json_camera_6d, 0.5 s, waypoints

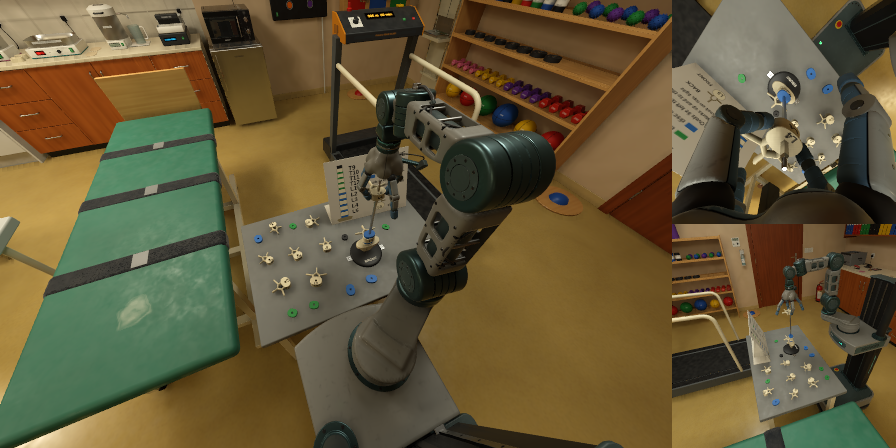R 132 -98 704, 0 62 78, -93 29 -24, 44, tips 0 -31 157, 97 0 156, 0 32 157, -97 0 156. Base. Head -22 52. Camera 855, 0 -62 -78
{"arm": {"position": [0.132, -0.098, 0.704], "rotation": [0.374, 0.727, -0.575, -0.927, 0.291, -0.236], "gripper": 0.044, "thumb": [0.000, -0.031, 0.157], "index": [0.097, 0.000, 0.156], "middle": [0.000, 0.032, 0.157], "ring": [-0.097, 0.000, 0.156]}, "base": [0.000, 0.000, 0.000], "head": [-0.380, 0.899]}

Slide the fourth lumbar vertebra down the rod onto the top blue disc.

{"arm": {"position": [0.133, -0.082, 0.723], "rotation": [0.373, 0.727, -0.577, -0.928, 0.290, -0.234], "gripper": 0.029, "thumb": [0.000, -0.021, 0.153], "index": [0.097, 0.000, 0.156], "middle": [0.000, 0.011, 0.149], "ring": [-0.097, 0.000, 0.156]}, "base": [0.000, 0.000, 0.000], "head": [-0.379, 0.899]}
